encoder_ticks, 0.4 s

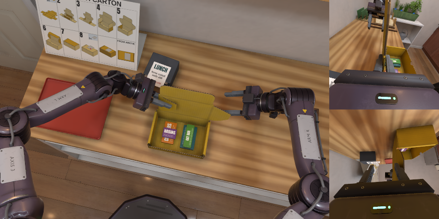R joints 78 39 -93 49 -62 53 18, 612 -195 1036, 1 82 -57, -100 1 0, 60. L joints 76 37 -105 74 -13 47 -118, 565 13 1038, -4 -93 -36, -100 1 9, 8. Torso joints 850. Base. Camera 217 -52 2023, 31 7 -95, 22 -98 0
2938,2490,993,2602,1345,2655,2248,60,2916,2473,855,2891,1897,2588,710,8,850,0,0,2048

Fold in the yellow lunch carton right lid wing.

2847,2611,1131,2839,1372,2524,2329,60,2918,2471,851,2889,1894,2586,709,0,850,0,0,2048
